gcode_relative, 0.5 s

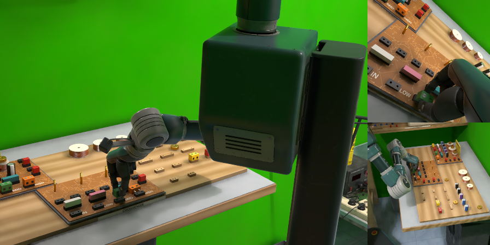R 390 -156 57, 0 0 -100, 84 -54 0, 3, tips 15 34 124, 16 59 126, 7 45 63, -10 43 56, -22 42 51. Base. Camera -150 931 705, 31 -88 -36, -94 -35 4

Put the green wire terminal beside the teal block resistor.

G91 G1 X1.2 Y-0.9 Z-7.4 A0.0 B0.0 C-0.2 S0.0
